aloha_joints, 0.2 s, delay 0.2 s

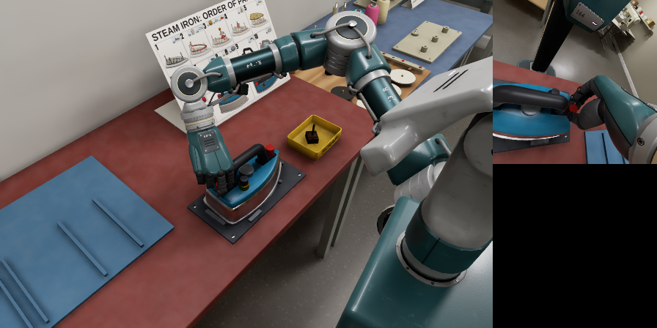R joints 113 38 -113 94 -37 87 79, 442 -88 102, 0 0 -100, -85 53 -1, 7, tips 13 33 124, 23 53 125, 5 55 125, -10 43 56, -22 42 51. Torso joints 561. Base. Camera 113 308 707, 38 -57 -72, -83 -56 0
[1.969, 0.671, -1.964, 1.643, -0.637, 1.521, 1.384, 0.07, 0.013, 0.033, 0.124, 0.023, 0.053, 0.125, 0.005, 0.055, 0.125, -0.010, 0.043, 0.056, -0.022, 0.042, 0.051, 0.561, 0.000, 0.000, 0.000]

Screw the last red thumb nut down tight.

[1.980, 0.705, -1.971, 1.671, -0.629, 1.459, 1.466, 0.00, 0.022, 0.050, 0.118, 0.022, 0.047, 0.122, 0.005, 0.046, 0.120, -0.010, 0.043, 0.056, -0.021, 0.042, 0.051, 0.561, 0.000, 0.000, 0.000]
